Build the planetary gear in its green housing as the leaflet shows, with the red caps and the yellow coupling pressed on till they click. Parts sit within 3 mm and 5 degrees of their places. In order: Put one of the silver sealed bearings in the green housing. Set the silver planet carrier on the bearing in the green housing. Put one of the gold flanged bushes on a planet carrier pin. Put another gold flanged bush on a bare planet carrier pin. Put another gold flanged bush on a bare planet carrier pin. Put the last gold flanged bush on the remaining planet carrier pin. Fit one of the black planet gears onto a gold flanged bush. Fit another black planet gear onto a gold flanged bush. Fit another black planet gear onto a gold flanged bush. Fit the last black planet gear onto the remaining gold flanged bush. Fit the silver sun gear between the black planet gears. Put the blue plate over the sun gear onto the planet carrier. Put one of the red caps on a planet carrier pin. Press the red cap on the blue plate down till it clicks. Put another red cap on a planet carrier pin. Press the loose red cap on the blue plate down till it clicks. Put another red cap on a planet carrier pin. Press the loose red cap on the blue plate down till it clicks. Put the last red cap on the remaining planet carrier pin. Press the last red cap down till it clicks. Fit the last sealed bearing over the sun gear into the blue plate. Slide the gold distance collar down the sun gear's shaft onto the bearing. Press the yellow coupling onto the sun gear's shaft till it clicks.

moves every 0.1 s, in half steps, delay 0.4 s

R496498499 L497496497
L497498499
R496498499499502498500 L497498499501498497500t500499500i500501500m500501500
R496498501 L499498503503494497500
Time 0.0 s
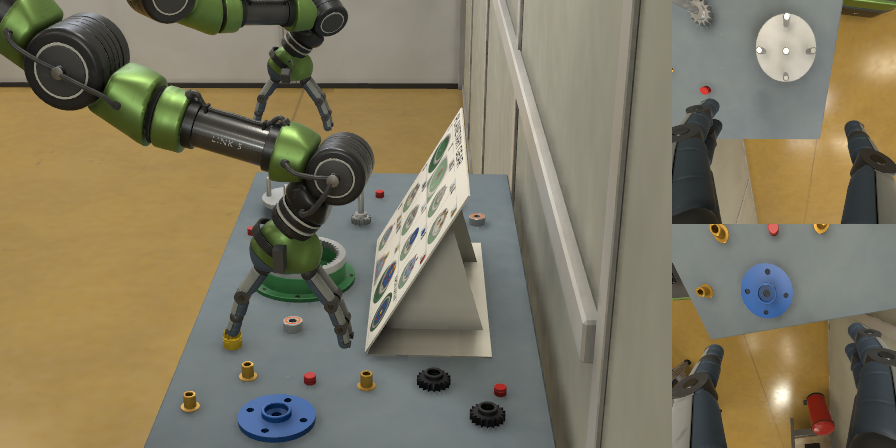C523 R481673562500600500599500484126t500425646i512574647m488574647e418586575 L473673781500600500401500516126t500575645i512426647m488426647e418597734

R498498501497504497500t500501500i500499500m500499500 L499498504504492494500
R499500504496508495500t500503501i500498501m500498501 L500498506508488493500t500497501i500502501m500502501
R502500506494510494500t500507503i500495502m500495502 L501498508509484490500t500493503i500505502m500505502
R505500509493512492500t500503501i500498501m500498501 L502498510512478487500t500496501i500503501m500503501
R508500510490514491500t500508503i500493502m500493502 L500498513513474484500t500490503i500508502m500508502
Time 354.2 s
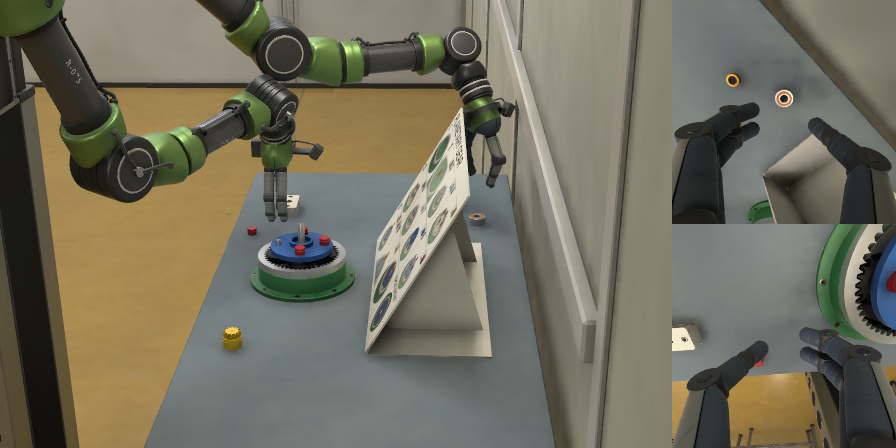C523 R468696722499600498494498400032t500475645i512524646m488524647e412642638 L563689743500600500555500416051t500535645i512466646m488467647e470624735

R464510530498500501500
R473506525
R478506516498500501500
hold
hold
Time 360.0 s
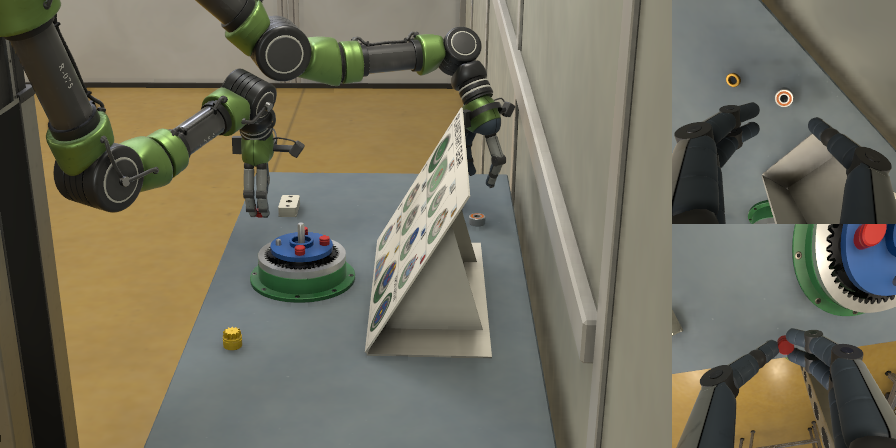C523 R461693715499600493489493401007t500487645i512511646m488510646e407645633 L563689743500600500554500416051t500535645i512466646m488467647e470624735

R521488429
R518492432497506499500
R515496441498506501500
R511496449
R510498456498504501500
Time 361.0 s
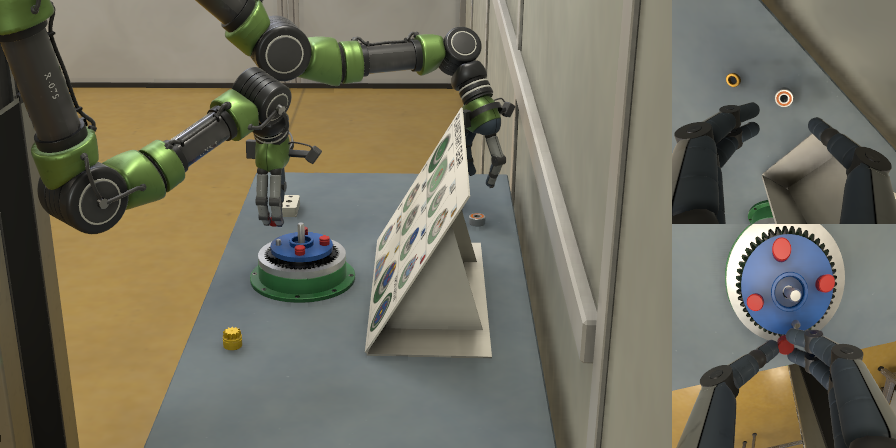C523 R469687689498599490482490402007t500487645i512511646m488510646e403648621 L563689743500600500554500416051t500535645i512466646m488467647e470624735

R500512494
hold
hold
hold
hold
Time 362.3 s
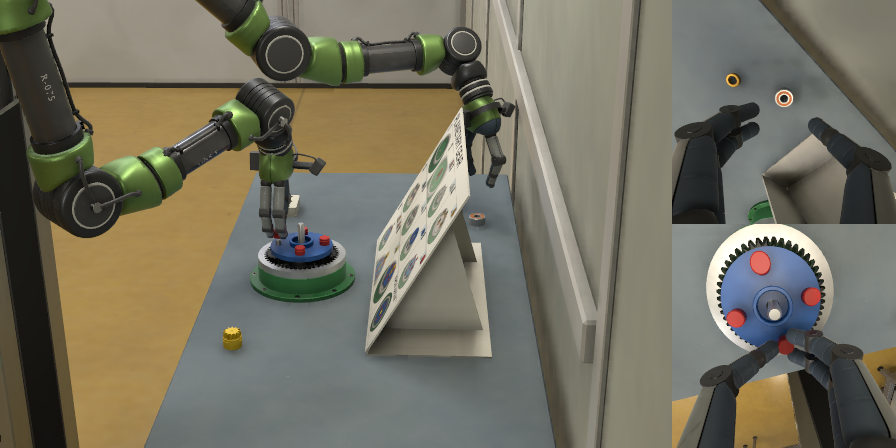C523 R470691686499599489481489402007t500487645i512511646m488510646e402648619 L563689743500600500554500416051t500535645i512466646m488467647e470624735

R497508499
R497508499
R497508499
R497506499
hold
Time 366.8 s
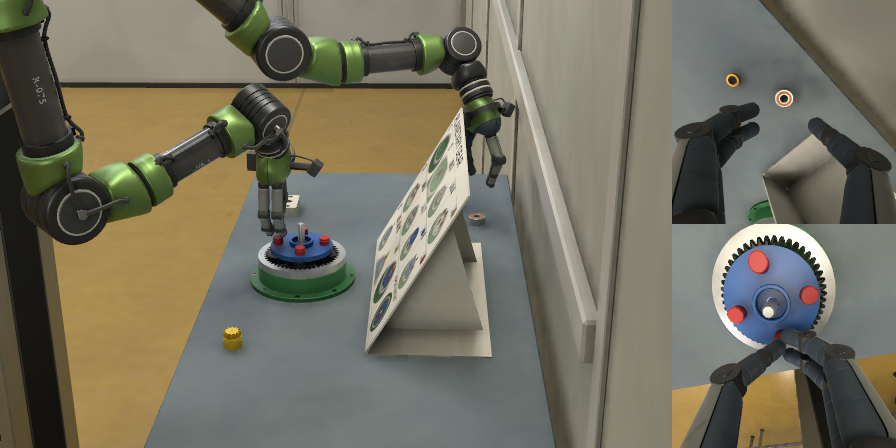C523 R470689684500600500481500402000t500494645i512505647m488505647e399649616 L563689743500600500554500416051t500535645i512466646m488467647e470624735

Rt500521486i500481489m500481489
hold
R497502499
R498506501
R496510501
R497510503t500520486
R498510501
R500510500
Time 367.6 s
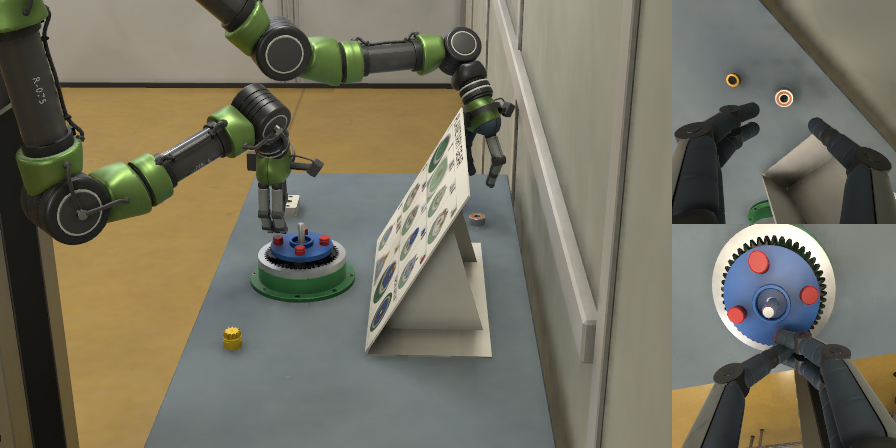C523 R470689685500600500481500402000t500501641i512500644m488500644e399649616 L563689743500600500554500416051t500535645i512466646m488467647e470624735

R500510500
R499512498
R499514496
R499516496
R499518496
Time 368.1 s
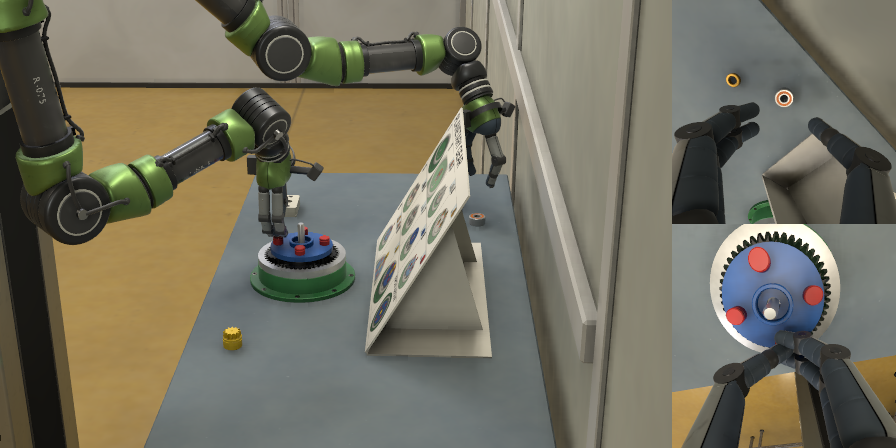C523 R470691685500600500481500402000t500501641i512499644m488499644e399649616 L563689743500600500554500416051t500535645i512466646m488467647e470624735

R499522496i500483490
R499524496
R498526494
R498530494m500483490
R500532494
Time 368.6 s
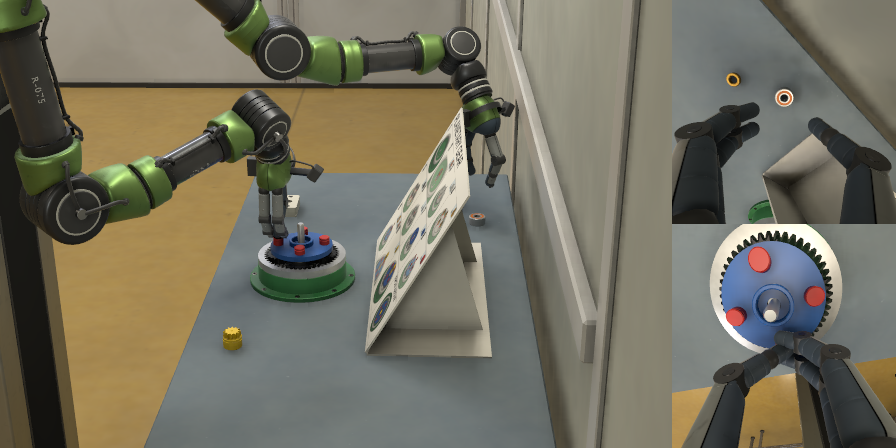C523 R470692685500600500481500402000t500501641i512499643m488499644e399649616 L563689743500600500555500416051t500535645i512466646m488467647e470623735

R500532494t500519488
Rt500515490i500487493m500486492
Rt500502501i500500502m500499501
Rt500500501i500501502m500501502
Rt500498503i500503503m500503503
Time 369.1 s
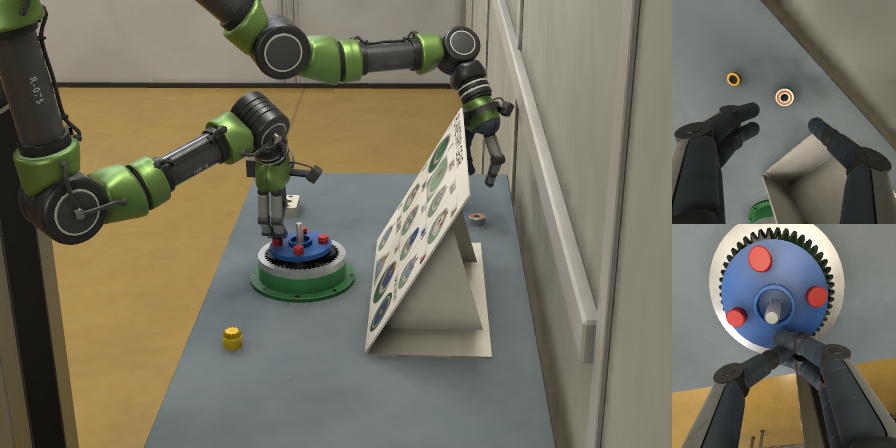C523 R470693685500600501481501402000t500505638i512496641m488496642e398649616 L562688743501600500555500416051t500535645i512466646m488467647e470623735

Rt500490507i500509506m500509506
Rt500491507
R499514496m500508506
R499518496
R499522498
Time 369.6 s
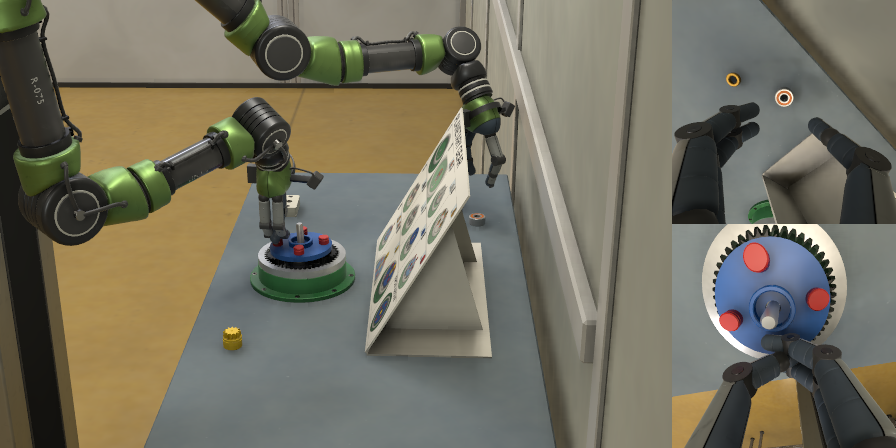C523 R470695685500600500481500402000t500514634i512487637m488488637e398649616 L563689743500600500554500416051t500535645i512466646m488467647e470623735

R499524498t500489508i500509506m500508506
R499526496
R501526496
Rt500486509i500511507m500511507
hold
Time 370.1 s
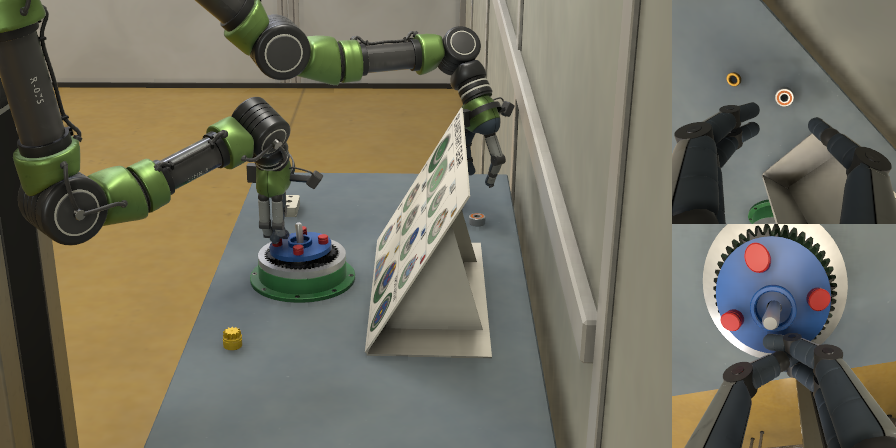C523 R470695685500600500481500402000t500514634i512489638m488489638e398649616 L562688743501600500555500416051t500535645i512466646m488467647e470623735

hold
R502518495
R502512495
R502506495
R501500496
R501494496t500484510i500513507m500513507
R499490496t500482510i500514507m500514507
R499484496
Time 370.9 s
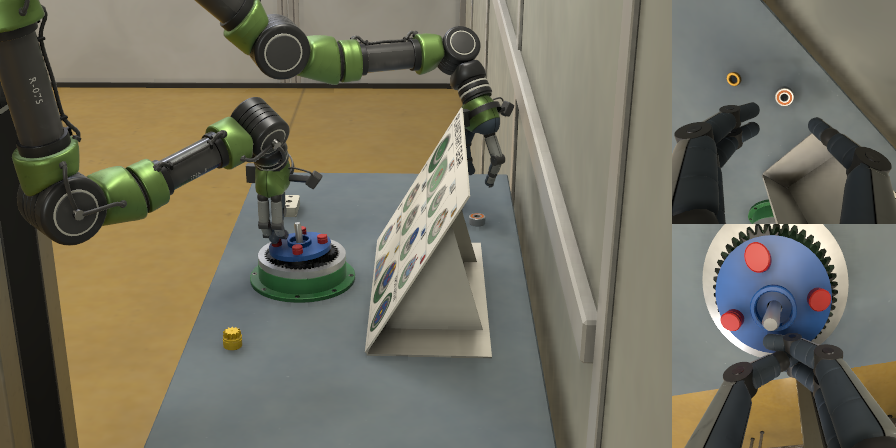C523 R469695685500600500481500402000t500513635i512489638m488489639e398649616 L563689743501600500555500416051t500535645i512466646m488467647e470623735

R497480497
R497476497
R496480499
R497484499t500483507i500513504m500513504
R498492501t500476507i500519504m500519504
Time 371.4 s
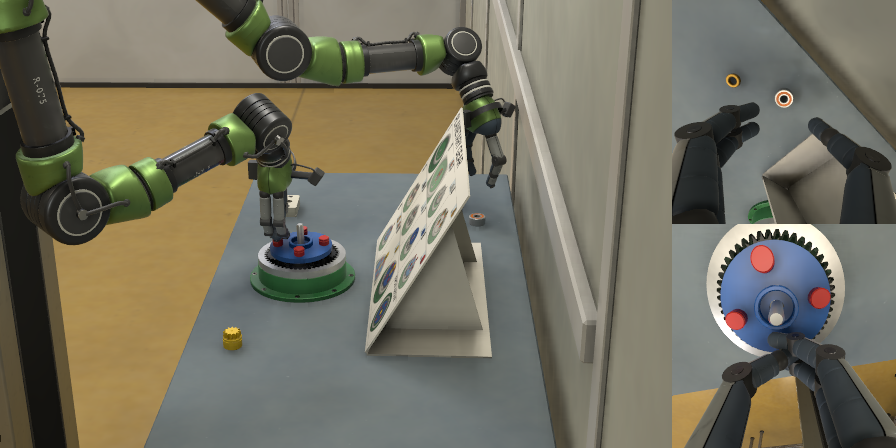C523 R470693685500600500481500402000t500511637i512493641m488493642e398649616 L563689743500600500554500416051t500535645i512466646m488467647e470624735

Rt500474507i500523504m500523504
Rt500473507i500520504
Ri500522506
Rm500522507
hold
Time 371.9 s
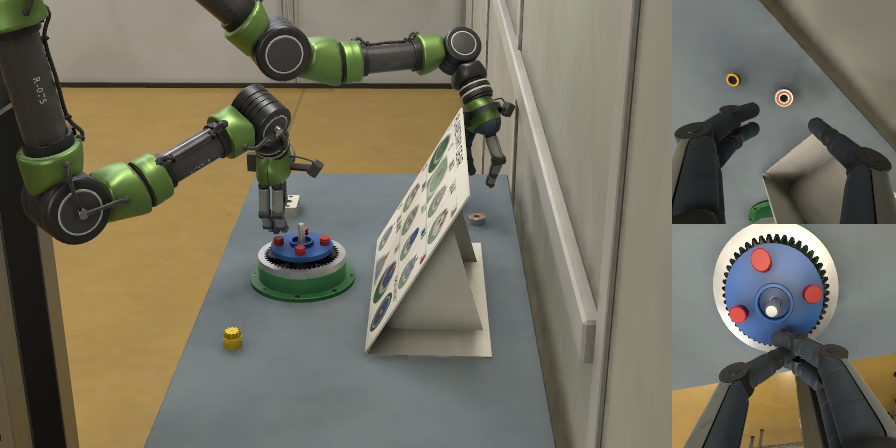C523 R470690685500600500481500402000t500507638i512496642m488496642e399649616 L563689743500600500554500416051t500535645i512466646m488467647e470624735

Ri500522508
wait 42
R498500501
R499500503
hold
hold
hold
hold
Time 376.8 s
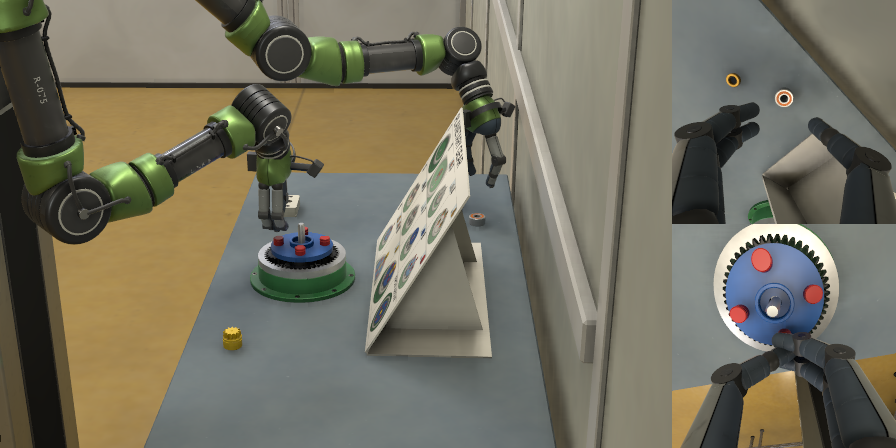C523 R470690685500600500481500402000t500504637i512497639m488497639e399649616 L563689743500600500554500416051t500535645i512466646m488467647e470624735

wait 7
Rt500475509i500523508m500523508
Rt500473509i500528508m500531508
Rt500466509
hold
Ri500516502m500514502
hold
hold
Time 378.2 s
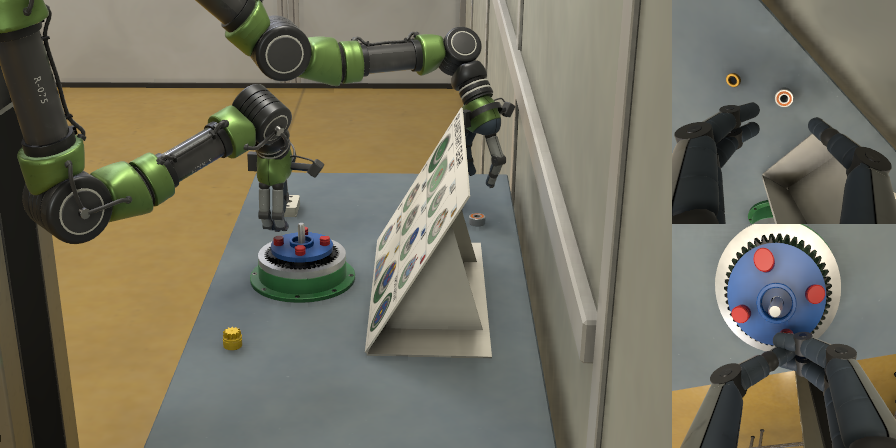C523 R470690686500600500481500402010t500487643i512513644m488515645e399649616 L563689743500600500554500416051t500535645i512466646m488467647e470624735

hold
hold
hold
R499504498t500501500m500499500
R499506498t500508498i500494499m500494499
R499510498t500503500i500497500m500496500
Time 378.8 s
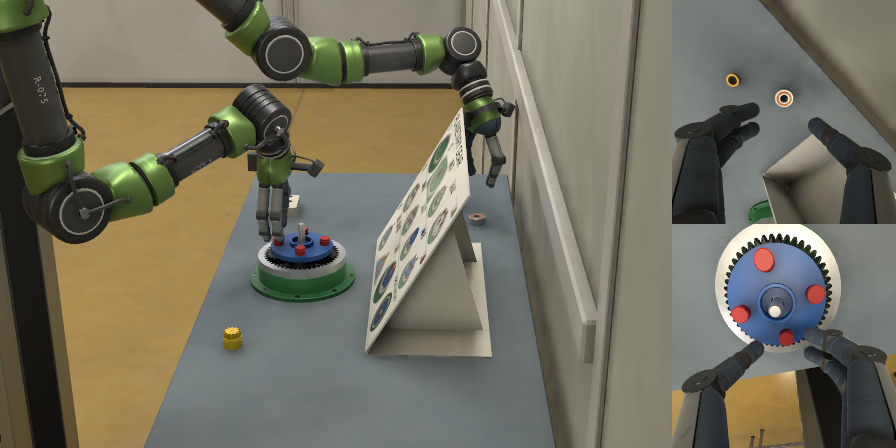C523 R470690686500600500481500402042t500470645i512529646m488529647e399649616 L563689743500600500554500416051t500535645i512466646m488467647e470624735

R499510496t500504500i500496500m500495500
R499512496t500503501i500496500m500496500
R497512497i500496500m500495500
R497512499t500504500i500496500
R497512499t500506498i500496499m500495499
Rt500513495i500491497m500491497
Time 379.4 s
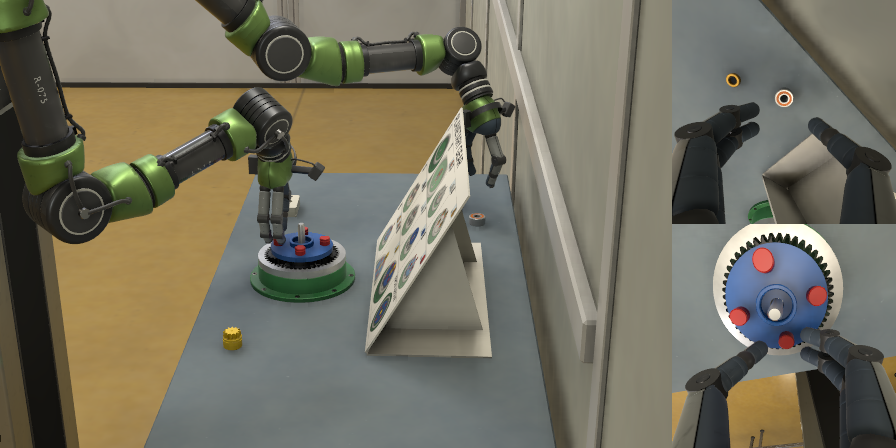C523 R470691686500600500481500402033t500474645i512525646m488524647e399649616 L563689743500600500555500416051t500535645i512466646m488467647e470624735

Rt500501500i500499500m500499500
Rt500496502i500501501m500503501
Rt500493503m500505502
Ri500502501
hold
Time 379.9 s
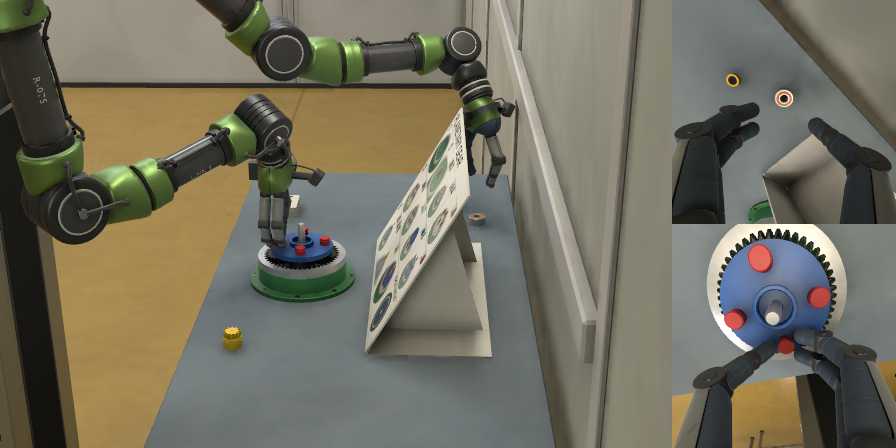C523 R470694686500600500481500402014t500485643i512517645m488516645e399649616 L563689743500600500555500416051t500535645i512466646m488467647e470624735

Rt500505500i500496500m500495500
hold
Rt500505500i500496500m500495500
Rt500505500i500496500m500495500
Rt500505500i500496500m500495500
Rt500505500i500496500m500495500
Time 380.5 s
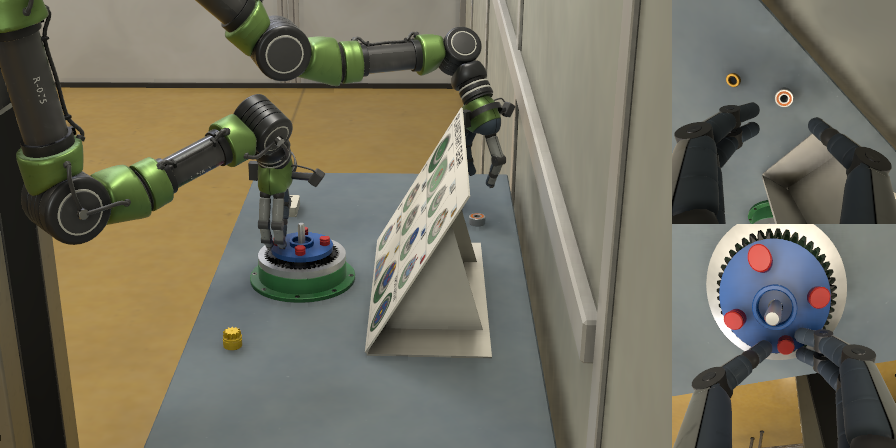C523 R470694686500600500481500402020t500481646i512518646m488518647e399649616 L563689743500600500554500416051t500535645i512466646m488467647e470624735

Rt500500499i500496500m500499500
Rt500503499i500499500m500497499
Rt500506497i500497498m500495497
Rm500495498
Rt500507498i500497499
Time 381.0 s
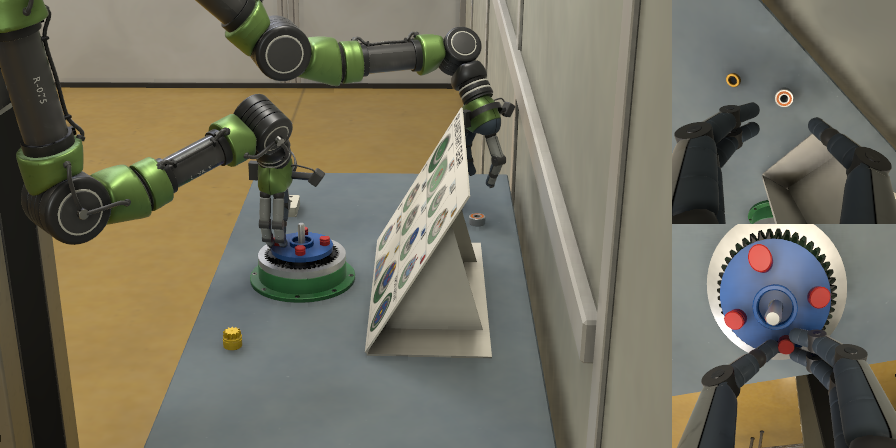C523 R470694686500600500481500402009t500486645i512513646m488512646e399649616 L563689743500600500554500416051t500535645i512466646m488467647e470624735

Ri500497499
Rt500506498
Ri500496499
hold
hold
R497498499
R498496501
R498494501
R498494501
R499492503
R497492503
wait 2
R497494499
R497494499
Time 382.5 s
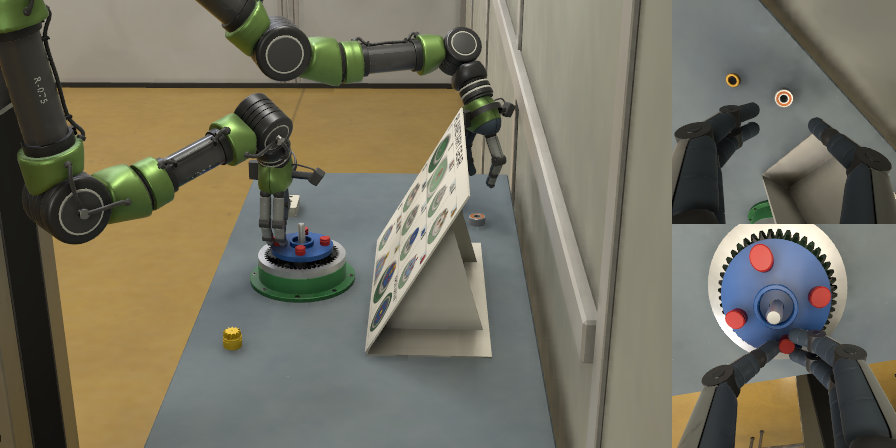C523 R470694686500600500481500402009t500487645i512514647m488512647e399649616 L563689743500600500554500416051t500535645i512466646m488467647e470624735

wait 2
Rt500502499i500497499m500498499
Rt500499500i500499500m500501500
Rt500498500i500502500m500502500
Rt500497500i500503500m500503500
Rt500496500i500504500m500503500
Rt500493500i500506499m500507499
Ri500504499
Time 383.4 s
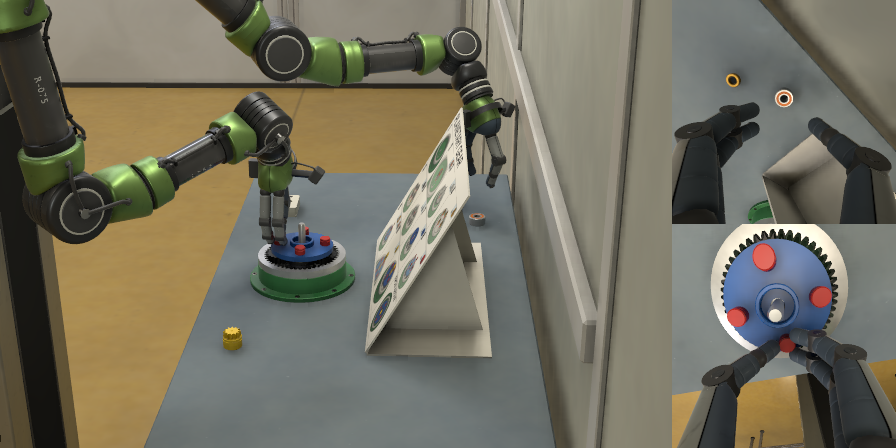C523 R470693686500600500481500402010t500487645i512515647m488513647e399649616 L563689743500600500555500416051t500535645i512466646m488467647e470624735

Rm500504500
hold
hold
hold
Ri500499500
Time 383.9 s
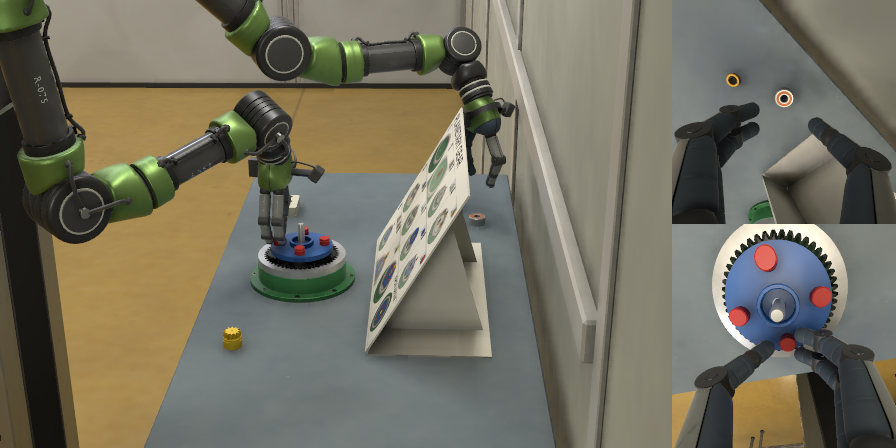C523 R470693686500600500481500402023t500480645i512521647m488520646e399649617 L563689743500600500555500416051t500535645i512466646m488467647e470624735

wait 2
R497490499
R497482497
R495472491
R493470486t500499500i500501500
R491474476
R489480470m500501500
R487486464
R486492461t500499500i500501500
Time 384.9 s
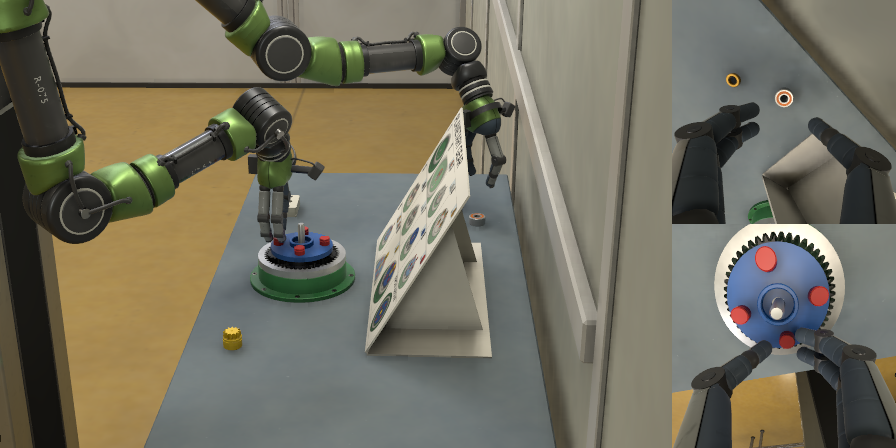C523 R470691686500600500481500402024t500479645i512520646m488521647e399649616 L563689743500600500554500416051t500535645i512466646m488467647e470624735

R484494455
R483494447t500498500i500502500m500502500
R480494439
R480496433t500498500i500502500m500502500
R479496431
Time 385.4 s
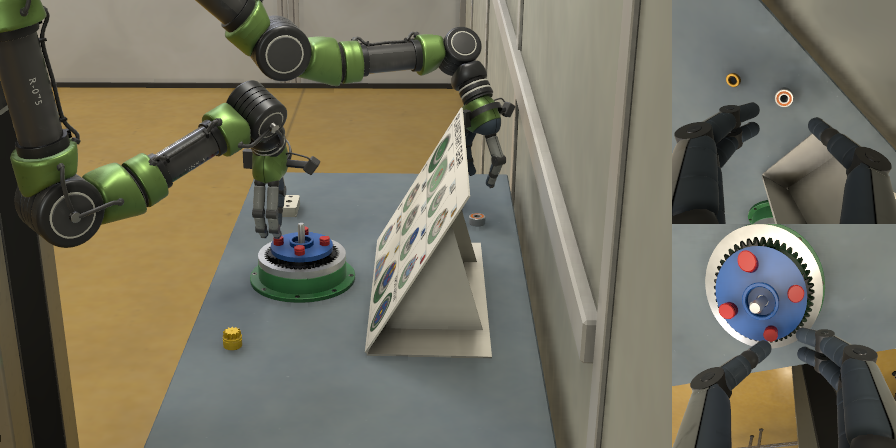C523 R468687681500600500481500402026t500478645i512521646m488521647e396649614 L563689743500600500554500416051t500535645i512466646m488467647e470624735

R479496431t500497500i500503500m500503500
R481496430t500498500
R482498428t500496500i500504500m500504500
R480498422
R480498416t500496500i500504500m500504500
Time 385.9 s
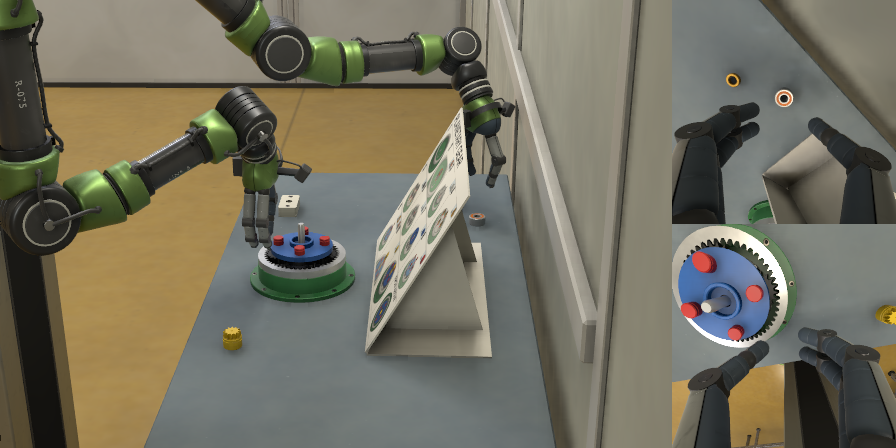C523 R465686668500600500481500402031t500475645i512524646m488524647e387650608 L563689743500600500554500416051t500535645i512466646m488467647e470624735

R475498409t500497500
R474496405t500497500i500504500m500504500
R474498405t500497500
R476500411t500496500i500504500m500504500
R479502420
